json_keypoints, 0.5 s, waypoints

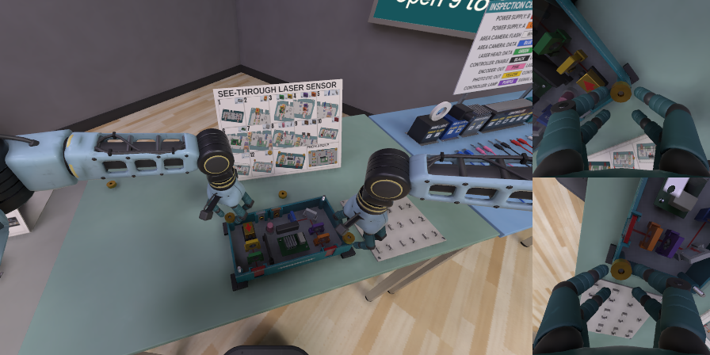R 388 -219 74, 5 -7 -100, 81 58 0, 32, tips 18 -24 131, 19 24 131, -19 23 131, -19 -23 131. L 452 91 74, 8 -3 -100, 39 92 0, 32, tips 19 24 131, 19 -24 131, -19 -23 131, -19 23 131. Base. Head 0 47. Camera 134 -1 549, 68 0 -73, 0 -100 0
{"right": {"points": [382.9, -211.3, 193.2, 367.3, -234.3, 73.6, 409.3, -204.0, 73.5], "thumb": [18.3, -23.8, 130.7], "index": [18.6, 24.1, 131.2], "middle": [-18.6, 23.1, 130.9], "ring": [-18.6, -23.2, 131.0]}, "left": {"points": [443.0, 94.9, 193.5, 462.3, 115.2, 73.9, 442.1, 67.0, 73.9], "thumb": [18.5, 24.3, 130.6], "index": [18.6, -24.1, 130.9], "middle": [-18.6, -23.4, 130.6], "ring": [-18.6, 23.4, 130.8]}, "base": [0.0, 0.0, 0.000], "head": [0.001, 0.820]}

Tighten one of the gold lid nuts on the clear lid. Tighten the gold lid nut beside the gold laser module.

{"right": {"points": [385.1, -202.1, 192.8, 403.8, -222.3, 73.1, 384.3, -173.6, 73.3], "thumb": [18.3, -24.6, 130.7], "index": [18.6, 23.7, 131.2], "middle": [-18.6, 24.5, 131.0], "ring": [-18.6, -24.6, 131.1]}, "left": {"points": [440.4, 103.3, 193.4, 425.6, 127.7, 73.9, 467.5, 96.1, 73.8], "thumb": [18.5, 24.7, 130.6], "index": [18.6, -23.9, 130.9], "middle": [-18.6, -24.0, 130.8], "ring": [-18.6, 23.9, 130.9]}, "base": [0.0, -0.1, 0.000], "head": [0.002, 0.820]}
